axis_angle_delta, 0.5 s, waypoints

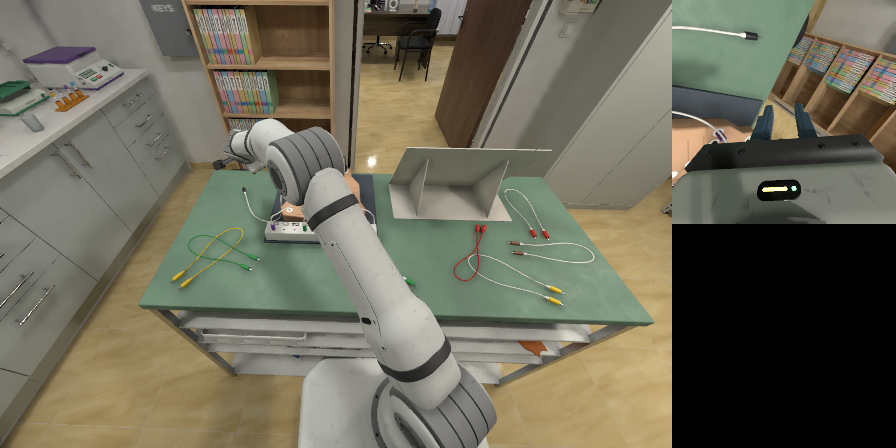R 774 432 168, 73 15 -66, 51 52 68, 30. Base. Head 0 48. Camera 3 150 690, 67 0 -74, 0 -100 0

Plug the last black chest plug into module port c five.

position: 1.0 3.5 -1.2; rotation: -0.64 -0.28 0.72 33.2
base: 0.0 0.0 0.0
